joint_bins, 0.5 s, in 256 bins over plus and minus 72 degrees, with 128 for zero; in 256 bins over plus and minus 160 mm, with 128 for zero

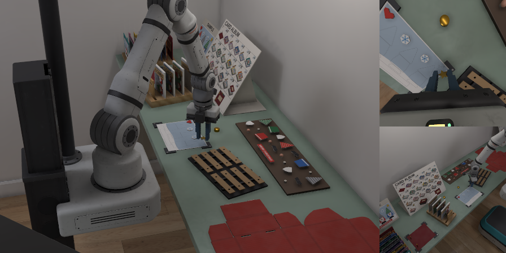R joints -39 34 120 -1 25 -14, 414 283 40, 1 0 -100, 81 -59 1, 23. Torso joints 481. Base. Camera -109 -1360 1035, 24 84 -48, 96 -28 0

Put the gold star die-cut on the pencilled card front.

127 130 128 128 125 129 49 128 128 128 128
